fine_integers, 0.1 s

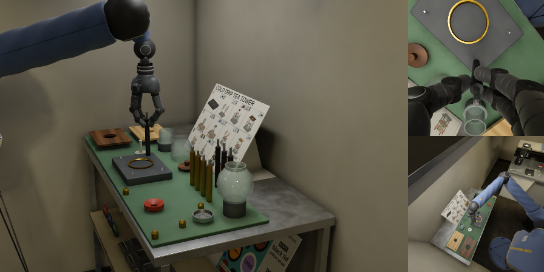R 688 27 173, 0 0 -100, -79 62 0, 4, tips 0 -17 176, 15 6 177, -15 13 178. Base. Camera 482 -1605 643, 24 92 -31, 97 -25 1
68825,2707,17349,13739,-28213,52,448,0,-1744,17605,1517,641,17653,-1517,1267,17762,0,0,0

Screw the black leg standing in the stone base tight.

68773,2717,17398,12514,-28761,23,0,0,-1126,17367,1517,496,17588,-1517,718,17542,1,1,0
